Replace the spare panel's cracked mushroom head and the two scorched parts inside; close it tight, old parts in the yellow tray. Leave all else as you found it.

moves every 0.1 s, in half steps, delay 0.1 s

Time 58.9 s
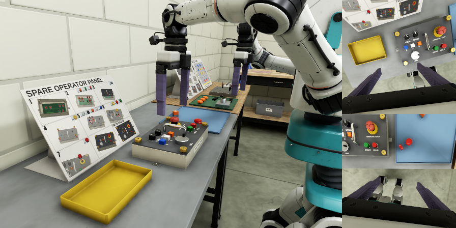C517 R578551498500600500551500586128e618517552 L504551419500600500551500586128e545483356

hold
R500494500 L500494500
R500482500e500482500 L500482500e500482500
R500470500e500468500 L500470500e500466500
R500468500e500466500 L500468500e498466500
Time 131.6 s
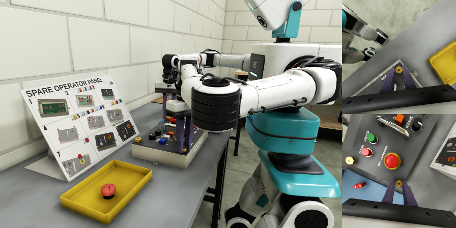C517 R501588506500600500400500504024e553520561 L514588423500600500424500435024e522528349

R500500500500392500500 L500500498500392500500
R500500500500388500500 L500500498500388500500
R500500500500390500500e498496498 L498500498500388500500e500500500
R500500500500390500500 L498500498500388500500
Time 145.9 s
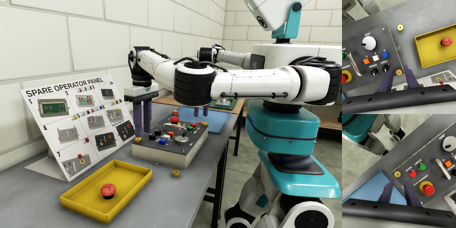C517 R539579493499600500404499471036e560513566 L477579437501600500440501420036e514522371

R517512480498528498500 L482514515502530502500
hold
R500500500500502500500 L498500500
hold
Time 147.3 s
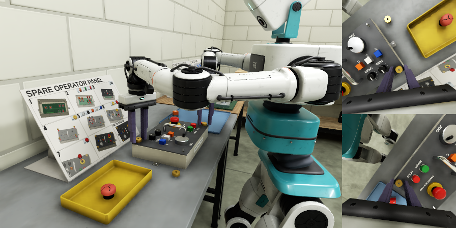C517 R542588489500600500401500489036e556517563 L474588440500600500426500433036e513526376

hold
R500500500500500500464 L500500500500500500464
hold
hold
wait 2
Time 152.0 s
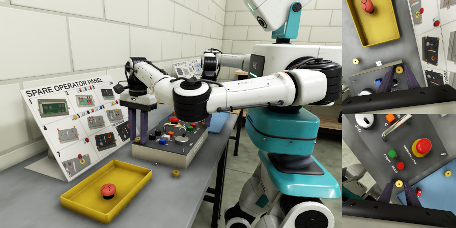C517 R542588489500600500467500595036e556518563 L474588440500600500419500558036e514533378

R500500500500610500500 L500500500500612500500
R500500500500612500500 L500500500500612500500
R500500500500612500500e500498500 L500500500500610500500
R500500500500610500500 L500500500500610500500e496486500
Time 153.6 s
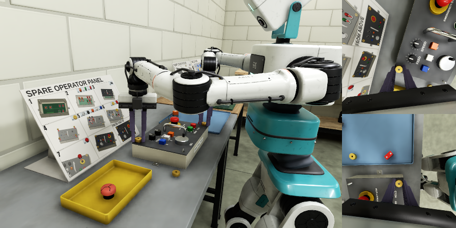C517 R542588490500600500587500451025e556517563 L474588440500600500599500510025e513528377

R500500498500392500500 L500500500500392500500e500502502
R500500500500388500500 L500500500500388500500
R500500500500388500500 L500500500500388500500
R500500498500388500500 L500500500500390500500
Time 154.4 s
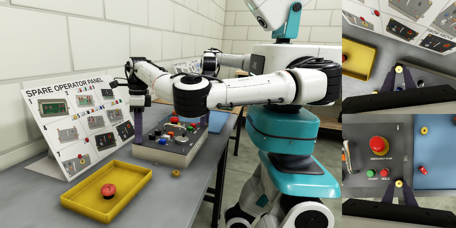C517 R542588490500600500544500590025e556518563 L474588440500600500483500599025e514531377

R500500498500390500500e500494502 L498502498500390500500
R500500498500390500500 L498502498500388500500
R500500498500388500500 L498502496500388500500e500504500
R500500498500388500500 L500502496500388500500
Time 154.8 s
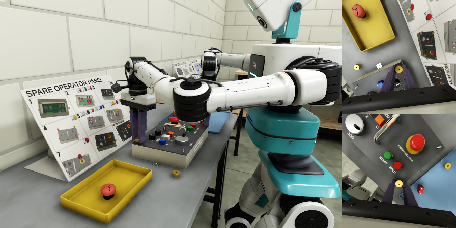C517 R542588490501600500462500593025e556518563 L474588440500600500416500554025e514533378

R500500498500390500500 L500502496500388500500
R500500498500398500515 L500502496498398500515
R500500498500436500511 L500502496498436500511
hold
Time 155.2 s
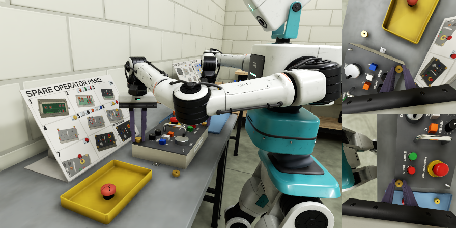C517 R542588490500600500408500540025e556519563 L474588440500600500402500480025e514535379

hold
hold
R500500500500500500500
hold
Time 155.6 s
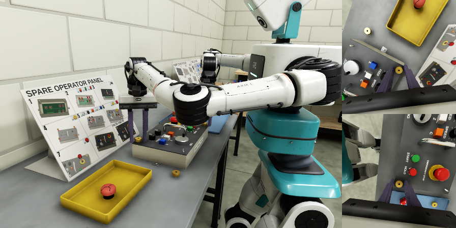C517 R542588489500600500407500537036e555519563 L474588440500600500403500476036e514536379

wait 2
R500502500500546500500e502496504 L500500500500546500500
R500502500500594500500 L500500500500592500500
R500500500500610500500 L500498500502610500500e498484490
R500498500500610500500 L500500500500610500500
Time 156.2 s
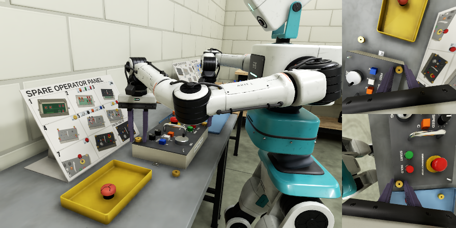C517 R542588489500600500425500566036e556518563 L474588440500600500400500510036e514535378

R500498500500610500500e502492502 L500500500500610500500
R500500500500610500500 L502500500500612500500
R500500500500612500500 L500498498500612500500
R500500500500612500500 L500500500500610500500e498486500
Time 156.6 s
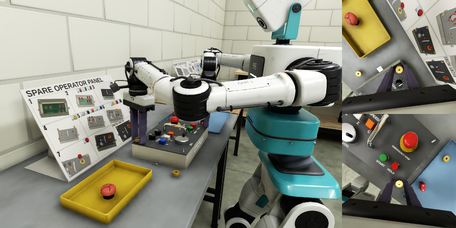C517 R542588489500600500498500600036e556518563 L474588440500600500441500581036e514533377

R500500502500610500500 L500500502500610500500
R500502500500610500500 L500500500500610500500
R500502500500610500500 L500502498498610500500
R498500500500610500500e500498500 L500500500500610500500
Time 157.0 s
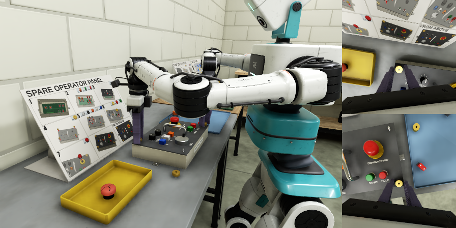C517 R542588489500600500573500568036e556518563 L474588440500600500520500598036e514531377

R500498500500612500500 L500500502500612500500
R500498500500612502500 L500500500500612500500
R500500500500610502500e502496502 L500500500500610500500e498488500
R500500500500610500500 L500498500500610500500
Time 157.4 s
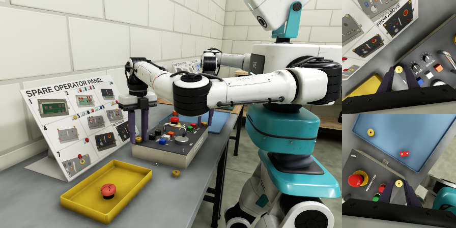C517 R542588489500600500600500491036e556518563 L474588440500600500586500550036e514530377

R500500500498610500500 L500498500500610500500
R500500500498610500500 L500502500500610500500
R500500500500612500500e500492500 L500500500500612500500
R500500500500612500500 L500500500500612500500e500492498
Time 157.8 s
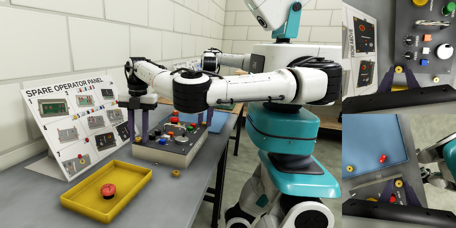C517 R542588489500600500561500421036e556518563 L474588440500600500595500470036e513528377

R500500498500610500500 L498500500500610502500
R500500500500610500500 L498500500500610502500
R500500500500610500500 L500500500500610500500
R500500500500610500500 L500500500500610500500e500490496
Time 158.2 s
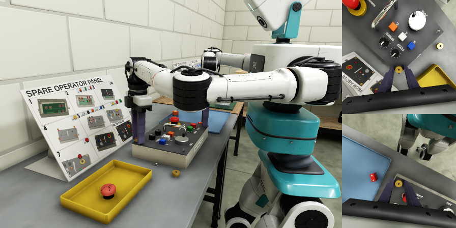C517 R542588489500600500481500402036e556517563 L474588440500600500541500409036e513527376

R500500500500610500500 L500500500500610500500
R500500500500604500464e500492500 L500500498500604500464
R500500500500564500500 L500500500500564500500
R500500500500522500500 L500500500500522500500
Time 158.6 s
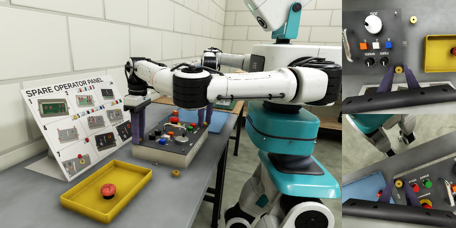C517 R542588489500600500416500446036e556517563 L474588440500600500462500407036e513526376

hold
R500500500500492498500 L500500500500492500500
R500500500500454500500 L500500498500452500500
R500500500500412500500 L500500498500412500500
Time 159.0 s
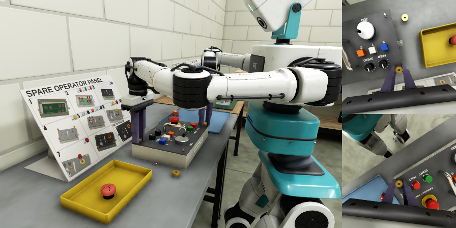C517 R542588489500600500412500453024e556516563 L474588440500600500455500411024e513526376

R500500500500392500500 L500500498500394500500e500500500
R500500500500390500500 L500500498500388500500
R500500500500390500500 L500500498500388500500
R500500500500388500500e500496498 L500500498500388500500
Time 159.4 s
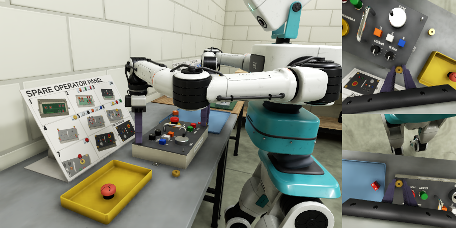C517 R542588490500600500466500406024e556517563 L474588440500600500527500404024e513526376

R500500498500388500500 L500500498500388500500e500502500
R500500498500390500500 L500500498500388500500
R500500498500390500500 L500500498500390500500
R500500498500388500500 L500500498500390500500
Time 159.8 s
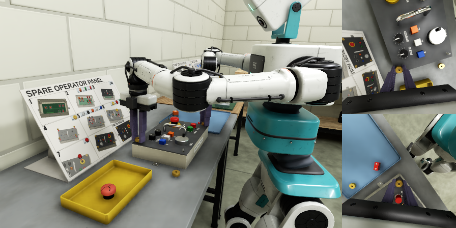C517 R542588490500600500547500412024e556517563 L474588440500600500590500456024e513527377

R500500498500388500500 L500500498500388500500e500502500
R500500498500390500500 L500500498500388500500
R500502498500390500500 L502500496500388500500
R500502498500388500500e500500502 L502500496500390500500
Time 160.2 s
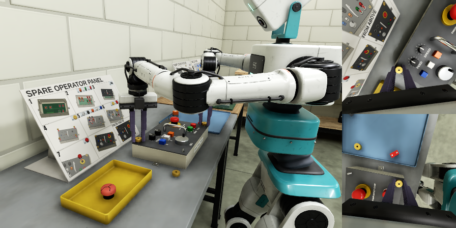C517 R542588490500600500597500476024e556518563 L474588440500600500593500537024e513529377

R500502498500388500500 L502500498500390500500
R500502498500390500500 L502500498500388500500
R500502498500390500500 L502500498500388500500e500506500
R500502498500388500500e500496500 L502500498500390500500
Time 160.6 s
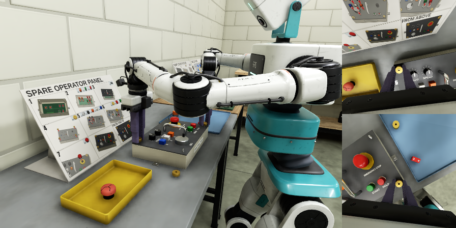C517 R542588490500600500583500556024e556518563 L473588440500600500534500594024e514531377

R500502498500388500500 L502500498500390500500
R500502498500390500500 L502500498500390500500e500504502
R500502498500390500500 L502500498500390500500
R500502498500388500500 L502500498500390500500
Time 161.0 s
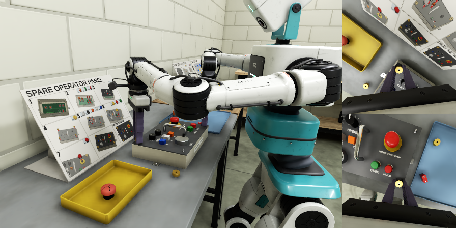C517 R541588490500600500514500599024e556518563 L473588440500600500454500589024e514532377

R500502498500388500500 L502500500500388500500
R500502498500390500500e500500500 L502500500500388500500e502506500
R500502498500390500500 L502500500500390500500
R500502498500396500515 L502500500500398500514
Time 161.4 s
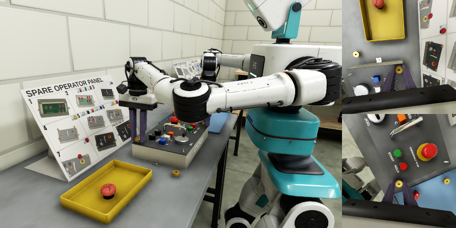C517 R542588489500600500436500576024e556518563 L474588440500600500403500525024e514533378

R500502500500436500512 L500502500500436500512
R500502500500478500500 L500502500500478500500
L500500500
hold
